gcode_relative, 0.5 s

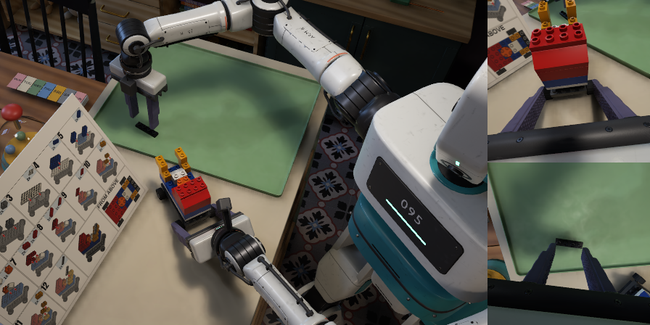R 356 -627 58, 0 0 -100, -43 90 0, 52. L 372 -330 20, -1 -77 -64, -100 1 0, 89. Base. Camera 658 230 1110, -34 -48 -81, -85 52 5

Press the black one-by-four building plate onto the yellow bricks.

T1 G91 G1 X-0.4 Y0.8 Z-4.1 A0.0 B0.0 C0.0 S79.5
T2 G91 G1 X0.0 Y0.0 Z0.0 A0.0 B0.0 C0.0 S79.7
